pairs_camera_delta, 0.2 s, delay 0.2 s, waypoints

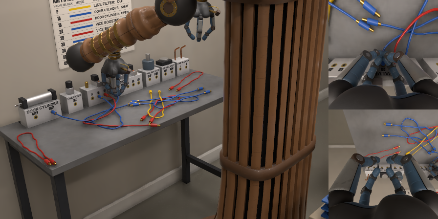R 172 -365 2057, -4 88 47, -100 -5 2, 33, tips 0 -26 178, 26 0 179, 0 26 179, -26 0 179. L -237 -84 2017, -1 89 45, -5 45 -89, 0, tips 0 8 180, 11 -2 180, 3 -11 175, -10 2 174. Base. Camera 766, -4 -92 -40

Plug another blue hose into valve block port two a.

R: position x=+0 y=+0 z=+0 rotation rx=+0.0 ry=-0.1 rz=+0.0 grip=+1 thumb thumb_x=+0 thumb_y=+0 thumb_z=+0 index index_x=+0 index_y=+0 index_z=+0 middle middle_x=+0 middle_y=+0 middle_z=+0 ring ring_x=+0 ring_y=+0 ring_z=+0 | L: position x=-8 y=-5 z=+7 rotation rx=+0.7 ry=-0.8 rz=+0.5 thumb thumb_x=+0 thumb_y=-29 thumb_z=-21 index index_x=-41 index_y=+2 index_z=-33 middle middle_x=-3 middle_y=+30 middle_z=-23 ring ring_x=+26 ring_y=-1 ring_z=-21 | base forward=+0 left=+0 turn_left=+0.0
